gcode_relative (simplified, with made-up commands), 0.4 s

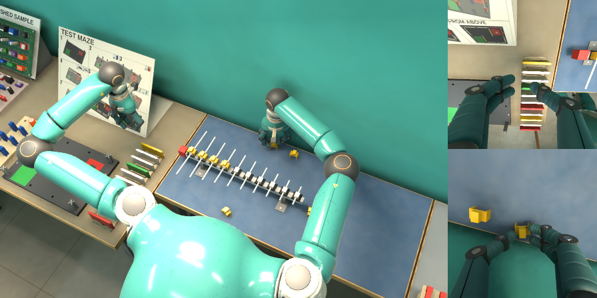R 591 39 37, 5 2 -100, -36 93 0, 20, tips 0 -19 146, 12 18 147, -12 19 146. L 368 457 168, 0 0 -100, -3 -100 0, 24, tips 0 21 146, 12 -20 147, -12 -20 147. Base. Camera -244 -263 1262, 49 30 -82, 45 -89 -5

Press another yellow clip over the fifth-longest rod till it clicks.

T1 G91 G1 X-0.5 Y-0.3 Z-1.3 A0.0 B0.0 C0.0 S6.7
T1 M100 (thumb) 0.0 0.9 0.1
T1 M100 (index) 0.0 -0.3 0.2
T1 M100 (middle) 0.0 -4.9 0.0
T2 G91 G1 X0.0 Y0.0 Z0.0 A0.0 B0.0 C0.0 S23.6
